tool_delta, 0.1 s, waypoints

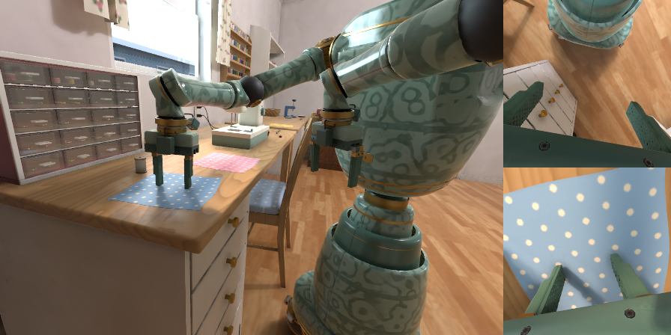R -175 207 536, 0 100 -1, 99 0 -12, 60. L 207 166 548, 10 99 6, 48 0 -88, 110. Camera 983, 2 28 96, 100 -6 0

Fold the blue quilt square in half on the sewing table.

R500500507500500501501 L500500499500499500500
